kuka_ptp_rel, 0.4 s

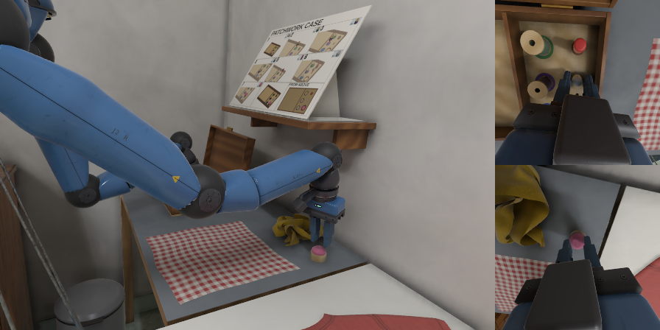R joints -4 45 59 3 -94 -16, 714 -156 59, 16 6 -98, 35 -94 0, 25. L joints 11 10 108 7 -100 -18, 546 277 27, 34 -6 -94, -17 -99 0, 27. Torso joints 585. Base. Camera 185 -682 420, 47 85 -24, 88 -47 6

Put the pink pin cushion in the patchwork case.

L: PTP_REL {A1 0.33, A2 1.01, A3 2.53, A4 0.26, A5 -3.20, A6 0.16}
L: GRIP(32.7)
